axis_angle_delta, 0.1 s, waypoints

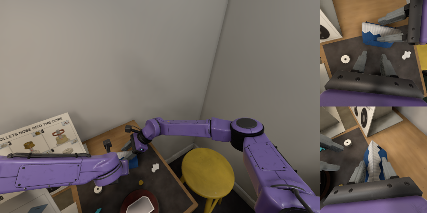R 546 -16 56, 7 72 -69, 100 -9 1, 47. L 459 19 88, 42 -9 -90, -20 -98 0, 40. Base. Camera 129 -31 669, 72 -28 -64, -36 -93 0

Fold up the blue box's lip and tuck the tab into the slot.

right position: 0.0 -0.3 1.4; rotation: -0.19 0.96 -0.22 0.9; gripper: 5.3
left position: -0.3 0.1 1.0; gripper: 4.5
base: 0.0 0.0 0.0
